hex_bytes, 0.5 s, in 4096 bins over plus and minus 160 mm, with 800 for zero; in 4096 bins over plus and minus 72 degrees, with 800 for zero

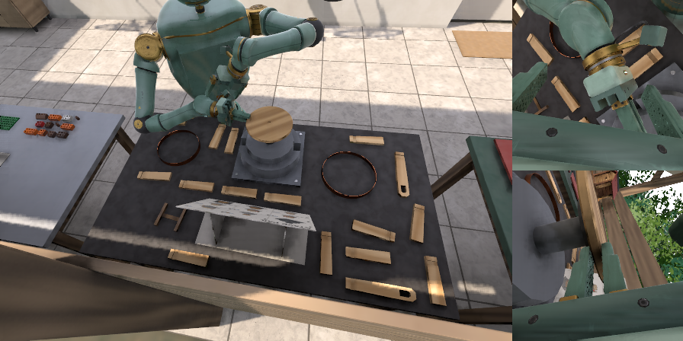R -81 725 698, 92 0 -39, 0 -100 0, 12. L -170 640 745, -53 85 6, 79 47 39, 110. Base. Camera 943, -5 85 53, 100 6 0

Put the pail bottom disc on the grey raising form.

8097EF801807801801C44800800800800800800000800800800
